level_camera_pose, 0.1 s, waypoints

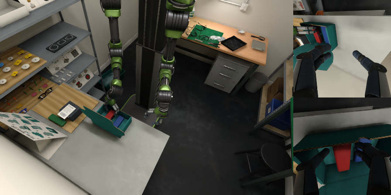R -212 1116 677, 3 96 -27, 88 -16 -45, 64, tips 0 -41 146, 12 40 146, -12 40 147. L 85 977 539, -53 85 1, 71 45 -54, 54, tips 0 36 145, 12 -35 146, -12 -35 146. Base. Camera 1979, 5 80 60, 100 -6 0
R447779419503596473588484455064t500500500i500500500m500500500 L521744385447585501571545446054t500500500i500500500m500500500 B500500500

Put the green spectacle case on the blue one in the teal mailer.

R447771420503596473588484455064t500500499m500501500 L521744385447585501571545446055 B500501500
